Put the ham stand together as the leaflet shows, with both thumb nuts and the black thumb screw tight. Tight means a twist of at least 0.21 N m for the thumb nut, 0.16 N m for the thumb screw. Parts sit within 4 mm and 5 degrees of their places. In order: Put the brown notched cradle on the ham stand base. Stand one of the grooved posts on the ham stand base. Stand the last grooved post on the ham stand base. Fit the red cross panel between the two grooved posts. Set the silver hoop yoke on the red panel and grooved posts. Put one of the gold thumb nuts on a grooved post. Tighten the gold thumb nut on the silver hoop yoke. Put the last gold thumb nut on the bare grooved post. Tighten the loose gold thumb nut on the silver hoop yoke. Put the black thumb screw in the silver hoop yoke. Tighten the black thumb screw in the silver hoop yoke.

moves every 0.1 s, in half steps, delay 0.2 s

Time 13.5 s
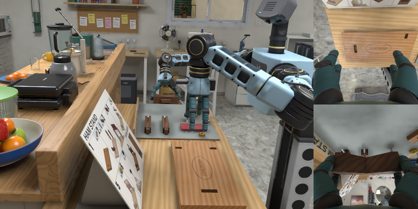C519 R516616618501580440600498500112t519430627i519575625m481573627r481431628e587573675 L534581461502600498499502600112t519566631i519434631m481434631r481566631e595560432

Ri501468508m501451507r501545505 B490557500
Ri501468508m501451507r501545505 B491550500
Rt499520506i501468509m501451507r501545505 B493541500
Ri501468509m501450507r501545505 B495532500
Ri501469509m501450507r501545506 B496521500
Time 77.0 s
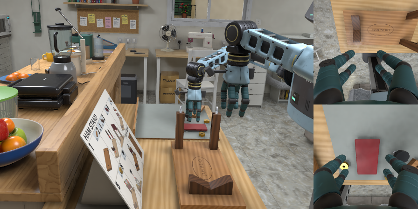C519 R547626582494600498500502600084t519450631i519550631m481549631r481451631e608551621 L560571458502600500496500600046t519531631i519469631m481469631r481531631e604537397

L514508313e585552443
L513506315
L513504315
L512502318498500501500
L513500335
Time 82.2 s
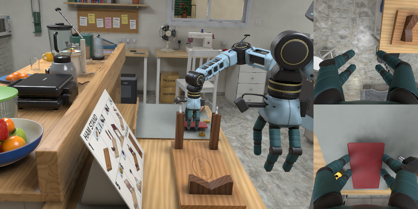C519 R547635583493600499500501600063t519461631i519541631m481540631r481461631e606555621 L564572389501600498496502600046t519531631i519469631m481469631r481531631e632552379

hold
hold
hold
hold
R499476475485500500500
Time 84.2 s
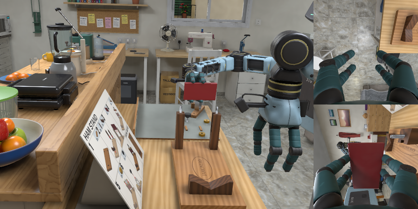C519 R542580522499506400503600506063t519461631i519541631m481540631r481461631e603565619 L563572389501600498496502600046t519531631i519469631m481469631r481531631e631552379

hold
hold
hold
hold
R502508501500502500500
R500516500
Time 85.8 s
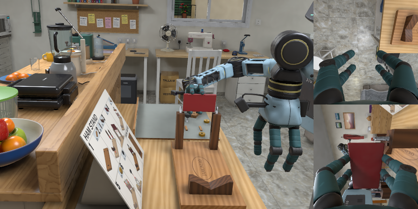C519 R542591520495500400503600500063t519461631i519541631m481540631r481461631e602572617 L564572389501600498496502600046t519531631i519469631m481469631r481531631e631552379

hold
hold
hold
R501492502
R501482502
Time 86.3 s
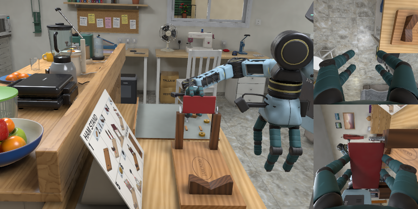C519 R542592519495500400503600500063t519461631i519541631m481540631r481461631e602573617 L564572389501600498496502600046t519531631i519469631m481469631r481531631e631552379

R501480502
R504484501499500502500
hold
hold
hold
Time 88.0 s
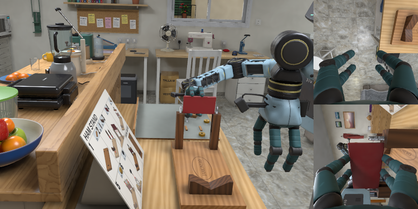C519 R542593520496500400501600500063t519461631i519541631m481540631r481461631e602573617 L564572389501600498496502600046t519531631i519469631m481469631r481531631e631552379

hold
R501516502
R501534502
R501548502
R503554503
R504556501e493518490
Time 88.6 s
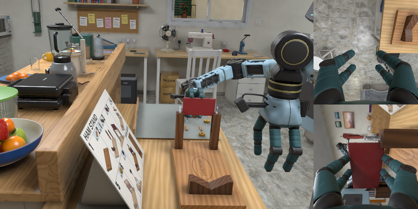C519 R542595520496500400501600500063t519461631i519541631m481540631r481461631e602574617 L564572389501600498496502600046t519531631i519469631m481469631r481531631e631552379

R504556501
R504556499
R504552499
R504544501
R501532502
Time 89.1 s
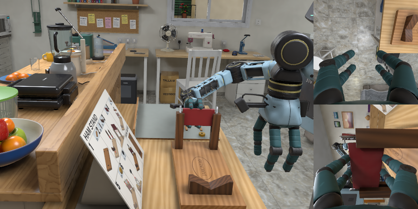C519 R542606520496500400501600500063t519461631i519541631m481540631r481461631e601578615 L564572389501600498496502600046t519531631i519469631m481469631r481531631e631553380

hold
R502508501
hold
hold
Rt499519497i501468493m501470494r501530494
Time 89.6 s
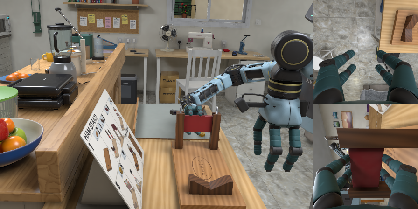C519 R542612520496500400502600500063t519461631i519541631m481540631r481461631e600581613 L564572389501600498496502600046t519531631i519469631m481469631r481531631e631553380

Rt500507499i500489499m500490499r500510499
Rt500499500i500501500m500501500r500499500
Rt500497500i500504500m500504500r500497500
Rt500496500i500506500m500506500r500496500
Rt500487500i500515500m500514500r500488500
Rt500486500i500510500m500510500r500487500
Rt500491501r500491500
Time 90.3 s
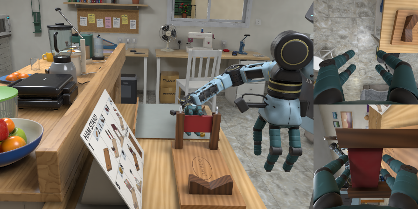C519 R542613520496500400502600500072t519456630i519545631m481544631r481455631e600581613 L564572389501600498496502600046t519531631i519469631m481469631r481531631e631553380

Rt500499501r500498500
hold
Rt499502500
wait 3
R502498523t500505500i500495500m500495500r500505500
R501498546501500498500t500511500i500489500m500489500r500511500
R502496580506500493500t500511500i500489500m500489500r500511500
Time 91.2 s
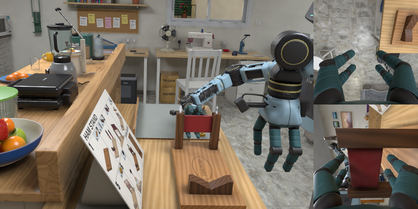C519 R542613520496500400501600500090t518447631i519553631m481553631r481446631e600581613 L564572389501600498496502600046t519531631i519469631m481469631r481531631e631553380

R505494605513502485500t500511500i500489500m500489500r500511500
R514490633526504468500t500510500i500489500m500489500r500511500e545446546
R521488652539506449500t500503500i500494500m500495500r500506500
R527484661552512434500t500512498i500481497m500481497r500519497
R531482663561518424500t500503499i500496499m500496499r500504499
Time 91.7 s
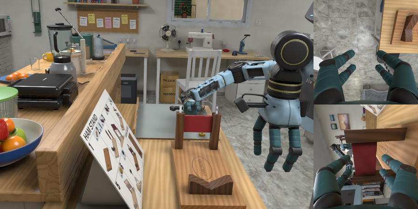C519 R543612535495506400509599506062t518461631i519540631m481539631r481460631e605577619 L563572389501600499496501600046t519531631i519469631m481469631r481531631e631553380

R530482658566528421500t500513498i500482497m500482497r500518497
R532482652569536420500t500497501i500505501m500505501r500495501
R529480646570544422500m500506501
R529478639571550427500
R528478637572558431500
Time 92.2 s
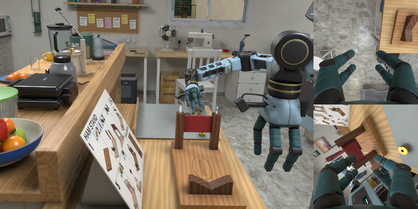C519 R549609566495546411556575536036t518472630i519525630m481524630r481475630e619564628 L564572389501600498496502600046t519531631i519469631m481469631r481531631e632552379

R528480635572564437500
R530480637572570444500
R532480642572574450500
R535480647572580458500
R536482652570582466500
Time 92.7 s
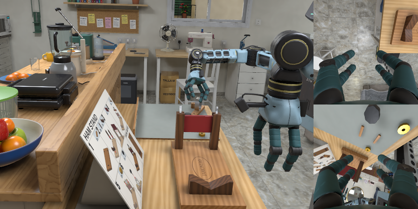C519 R554606593497583444593523529051t518466631i519534631m481534631r481466631e627560631 L564572389501600498496502600046t519531631i519469631m481469631r481531631e631552379

R537486656568582474500
R535494655564578481500
R532520638553566488500
R525546611543550494500
R515560571528530497500
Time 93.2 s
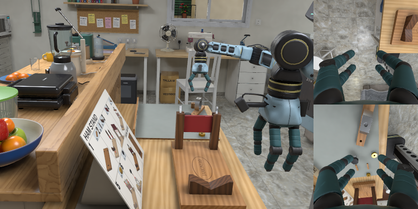C519 R559604623500599487598497480051t518466631i519534631m481534631r481466631e633559632 L564572389501600498496502600046t519531631i519469631m481469631r481531631e631552379

R508558538
R504542514508506500500
hold
hold
hold
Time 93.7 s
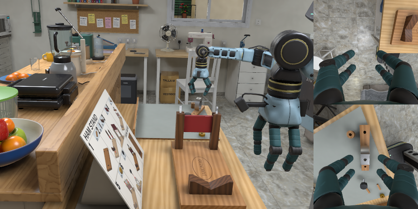C519 R561614638502600505591500458051t518466631i519534631m481534631r481466631e636561632 L564572389501600498496502600046t519531631i519469631m481469631r481531631e631552379

hold
R500520500
R498542499
R498568499499500502500
R498584499
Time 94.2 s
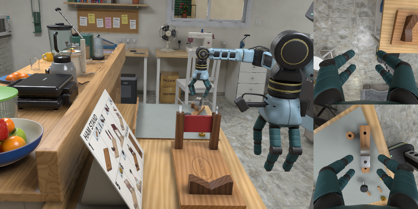C519 R561617638502600506591501458051t518466631i519534631m481534631r481466631e636561632 L564572389501600498496502600046t519531631i519469631m481469631r481531631e631552379

R499584498
R499578498
R501562496
R501548496
R502536499
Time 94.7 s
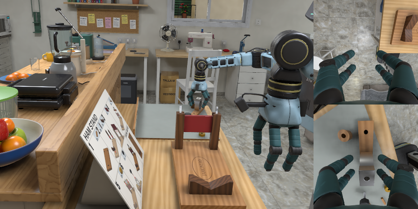C519 R560632637502600506591501458051t518466631i519534631m481534631r481466631e634562632 L564572389501600498496502600046t519531631i519469631m481469631r481531631e631552379

R502528499
R502518499
hold
hold
R502500501
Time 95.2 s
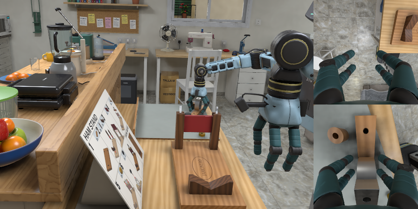C519 R560639637501600506591501458051t518466631i519534631m481534631r481466631e633563632 L564572389501600498496502600046t519531631i519469631m481469631r481531631e631552379

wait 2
Rt500506500i500494500m500494500r500506500
Rt500512500i500488500m500488500r500512500
Rt500512500i500488500m500488500r500512500
Rt500512500i500488500m500488500r500512500
Rt500503499i500495499m500495499r500505499
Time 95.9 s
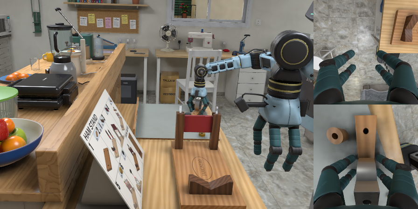C519 R560639637501600506591501458037t518473631i519527631m481527631r481472631e633563632 L564572389501600498496502600046t519531631i519469631m481469631r481531631e631552379

Rt500512495i500482493m500482493r500517493
Rt500520490i500468484m500468484r500530485
Rt500524489i500464481m500464481r500535482
hold
hold
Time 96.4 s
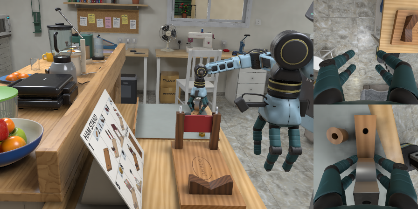C519 R560639637501600506591501458027t518478630i519522631m481522631r481478630e633563632 L563572389501600498496502600046t519531631i519469631m481469631r481531631e631552379

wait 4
R501496498
hold
hold
R502490499
R502484499
R502470499
R500456500
R500436500
R502428499
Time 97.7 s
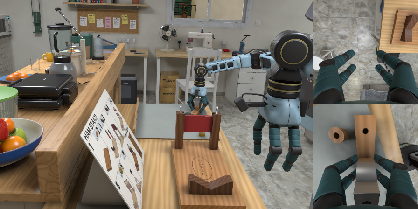C519 R560638637501600506591501458027t518479630i519522631m481522631r481478630e634563632 L564572389501600498496502600046t519531631i519469631m481469631r481531631e631552379

R502442499
R502466499
hold
hold
hold
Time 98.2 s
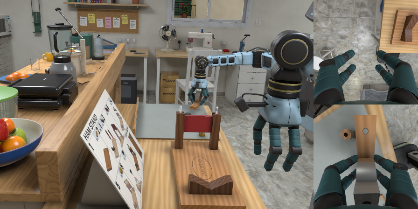C519 R560627637501600506591502458027t518479630i519522631m481522631r481478630e635562632 L564572389501600498496502600046t519531631i519469631m481469631r481531631e631552379

R502496499
R502494492500498500500
R497480466500488500500
R491464431500476500500
R484446394500458500500
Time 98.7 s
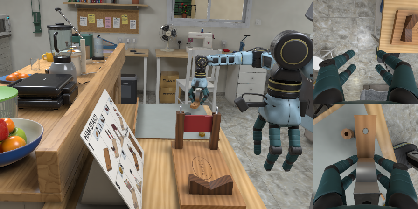C519 R560626637501600506591501459027t518479630i519522631m481522631r481478630e635562632 L564572389501600498496502600046t519531631i519469631m481469631r481531631e631552379

R482436366500442500500
R481430349500428500500
R481428341500418500500e446482487
R480426336500412500500e433474481
R479424334501406498500
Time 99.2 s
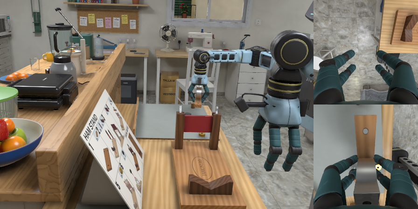C519 R557616615499600507600502491027t518479630i519522631m481522631r481479630e632561632 L564572389501600498496502600046t519531631i519469631m481469631r481531631e631552379

R479424334501402498500
R479424332501400498500
R481424332499400498500t500522491i500465481m500465481
R483424333499400498500e396456433
R482426335498402499500e398454421
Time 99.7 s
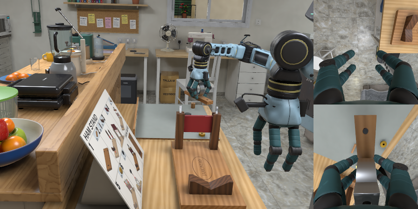C519 R554602584496600506585501552027t518479630i519522631m481522631r481479630e616555627 L563572389501600498496502600046t519531631i519469631m481469631r481531631e631552379

R481428334498404499500e401452409
R481430332498410499500e405454396
R481430332498414499500
R483436333498422499500
R485448342498432499500
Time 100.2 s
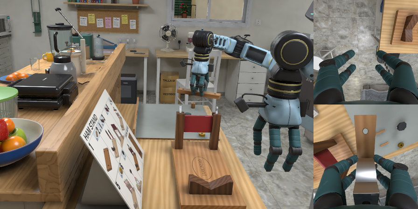C519 R549588554494600503537500593027t518479630i519522631m481522631r481479630e597547611 L564572389501600498496502600046t519531631i519469631m481469631r481531631e632552379

R490484381500452500500
R495516428
R501526469498488501500
hold
R502506501498498501500
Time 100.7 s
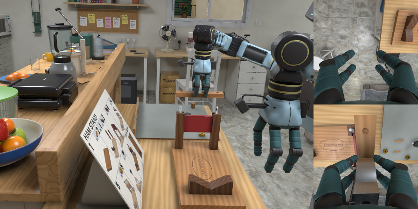C519 R546583530495600501501499600027t518479630i519522631m481522631r481478630e584542591 L564572389501600499496501600046t519531631i519469631m481469631r481531631e632552379

hold
hold
hold
hold
hold
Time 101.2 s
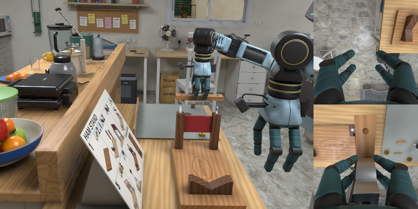C519 R546584529494600500500500600027t518479630i519522631m481522631r481479630e584543590 L564572389501600499496501600046t519531631i519469631m481469631r481531631e632552379

R503498505
R505500505
hold
hold
hold
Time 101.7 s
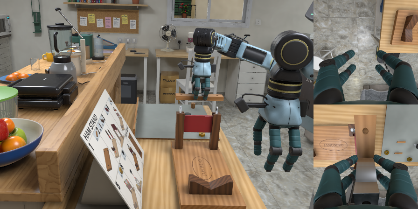C519 R546585530494600500500500600027t518479630i519522631m481522631r481479630e584543590 L564572389501600499496502600046t519531631i519469631m481469631r481531631e632552379

R502500494
R501502484
R502504471
R502506465
R502506465
R502506471
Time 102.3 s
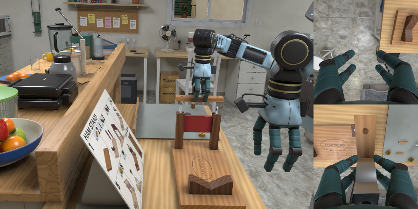C519 R546586527494600500500500600027t518479630i519522631m481522631r481479630e583543589 L564572389501600498496502600046t519531631i519469631m481469631r481531631e632552379

R501508482
R500510492
R501510498
R502510501
R504512501
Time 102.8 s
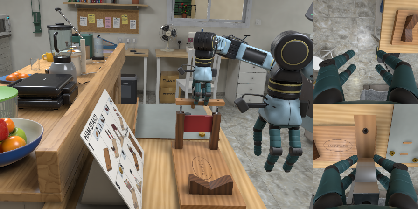C519 R545588522494600500500500600027t518479630i519522631m481522631r481479630e581544585 L564572389501600499496502600046t519531631i519469631m481469631r481531631e632552379

R503512503
R503510503
hold
hold
Rt500521492r500534482
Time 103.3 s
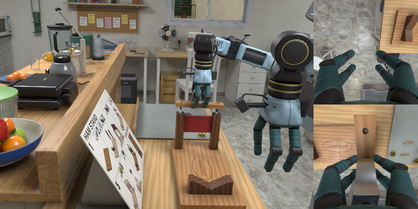C519 R545590522494600500500500600027t518479630i519522630m481522631r481478630e581545585 L564572389501600499496502600046t519531631i519469631m481469631r481531631e632552379

hold
hold
R501490502499500498500
R501480502
R501480502
hold
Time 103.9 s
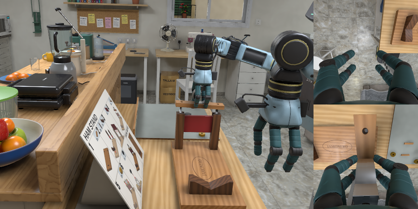C519 R545590522493600500500500600027t518478630i519522630m481522631r481478630e581545585 L564572389501600499496502600046t519531631i519469631m481469631r481531631e631552379

hold
hold
hold
hold
R501498502498502499500
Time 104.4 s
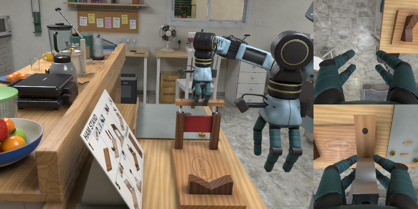C519 R545588522494600500500500600027t518478630i519522630m481522631r481478630e581544585 L564572389501600499496502600046t519531631i519469631m481469631r481531631e632552379

R501500504498504499500
R503504503
R503508503
R504510501
R501510502
hold
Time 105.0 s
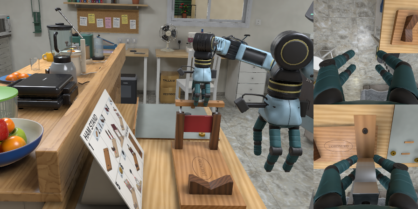C519 R545589522495600499501501600027t518478630i519522630m481522631r481478630e581544585 L564572389501600499496502600046t519531631i519469631m481469631r481531631e632552379

hold
hold
R503490503499500502500
R503478503
R503468503
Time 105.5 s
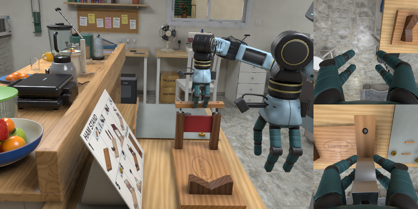C519 R545590522495600499502501600027t518478630i519522630m481522630r481478630e581545585 L564572389501600499496502600046t519531631i519469631m481469631r481531631e632552379

R504464501
R504472501
hold
hold
hold
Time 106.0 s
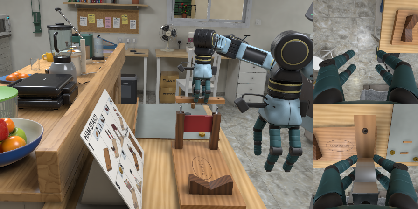C519 R545585522494600499502501600027t518478630i519522630m481522630r481478630e581543585 L564572389501600499496502600046t519531631i519469631m481469631r481531631e632552379

hold
R503506505500498500500
R502516507
R502520507
R503520505
R501516502
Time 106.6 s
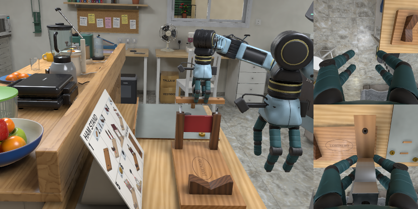C519 R545586522495600499501501600027t518478630i519522630m481522630r481478630e581543585 L564572389501600499496502600046t519531631i519469631m481469631r481531631e632552379

R501512502
R501510502
R501510504
R501508502
hold
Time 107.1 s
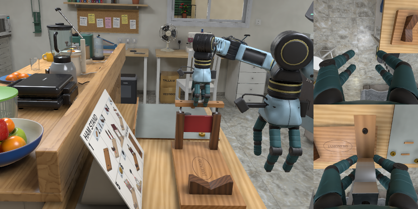C519 R545589522495600499501501600027t518478630i519522630m481522630r481478630e581545586 L564572389501600499496502600046t519531631i519469631m481469631r481531631e632552379

hold
hold
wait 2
R503516503
R503532503e499508504
R503540503
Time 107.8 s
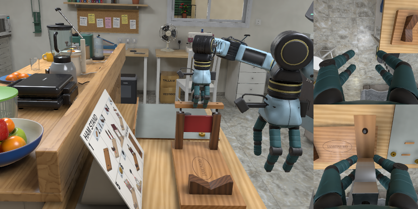C519 R545590522495600499501501600027t518478630i519522630m481522630r481478630e581546586 L564572389501600499496502600046t519531631i519469631m481469631r481531631e632552379

R503534503
R504522501
hold
hold
hold
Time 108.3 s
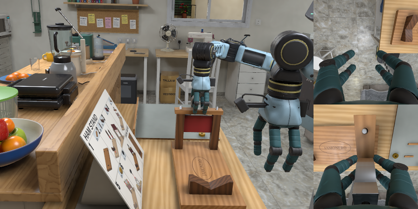C519 R545597522494600499501501600027t518478630i519522630m481522630r481478630e581547587 L564572389501600499496502600046t519531631i519469631m481469631r481531631e632552379

hold
Rt500511497i500481493m500481493r500519493
Rt500500501i500501500m500501500r500500501
Rt500498500i500502500m500502500r500498500
Rt500496500i500504500m500504500r500496500
Rt500490500i500510500m500510500r500489500
Rt500486500i500513500m500513500r500486500
Rt500490500i500510500m500510500r500490500
